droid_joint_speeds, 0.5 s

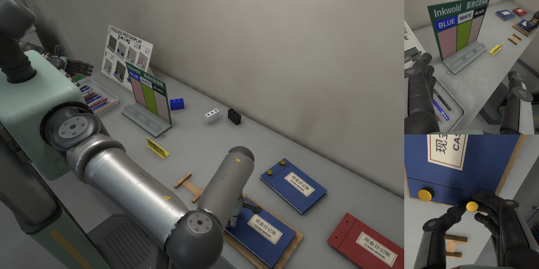R joints 97 90 -116 118 -73 -8 -86, 339 -472 57, -1 0 -100, -93 -37 1, 19, tips 0 -18 146, 23 10 145, 0 19 148, -23 11 145. L joints -57 42 80 129 -77 37 144, 300 399 262, 54 -66 -51, -71 -69 13, 126, tips 0 76 145, 23 -74 147, 0 -74 147, -23 -74 147. Torso joints 729. Base. Camera -13 -738 900, 47 52 -71, 72 -70 -4

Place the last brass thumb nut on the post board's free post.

[-0.15, 0.00, 0.14, 0.00, 0.01, 0.00, 2.20, 0.98, 0.000, 0.000, 0.000, 0.000, 0.000, 0.000, 0.000, -0.002, -0.001, 0.000, 0.000, 0.000, 0.00, 0.00, 0.00, 0.00, 0.00, 0.00, 0.00, 0.00, 0.000, 0.000, 0.000, 0.000, 0.000, 0.000, 0.000, 0.000, 0.000, 0.000, 0.000, 0.000, 0.000, 0.000, 0.000, 0.000]
